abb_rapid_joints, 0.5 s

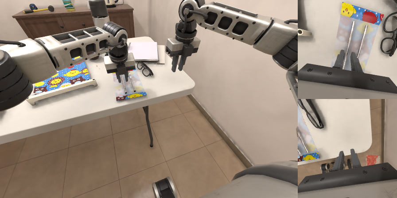R joints 91 52 -81 89 -92 96 -143, 502 -290 92, 7 0 -100, 0 -100 0, 21. L joints 92 -7 -96 47 -96 78 -126, 577 -60 37, 25 -1 -97, -4 -100 0, 21. Torso joints 231. Camera 116 -27 365, 66 -23 -72, -33 -94 0
T_ROB_R: MoveAbsJ [91.1,52.0,-81.3,88.8,-91.7,96.4,-143.1], vmax, fine, tool0;
T_ROB_R: g_MoveTo 21.1;
T_ROB_L: MoveAbsJ [91.9,-7.3,-95.6,47.5,-96.0,78.3,-126.4], vmax, fine, tool0;
T_ROB_L: g_MoveTo 21.2;
Set_torso [231.1];

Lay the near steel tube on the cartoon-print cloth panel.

T_ROB_L: MoveAbsJ [93.9,-6.8,-94.7,48.5,-95.1,80.2,-126.2], vmax, fine, tool0;
